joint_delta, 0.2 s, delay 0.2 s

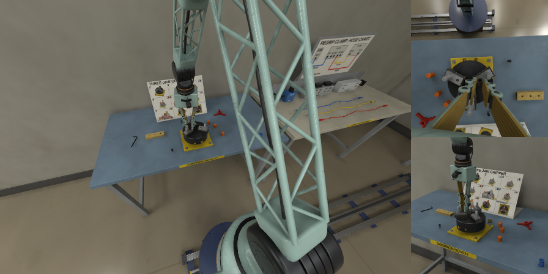R joints -10 33 115 0 32 20, 697 122 148, 0 0 -100, 17 99 0, 19. Torso joints 167. Camera 56 190 745, 65 -17 -74, -26 -97 0

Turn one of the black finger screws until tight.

R502499502500499646481
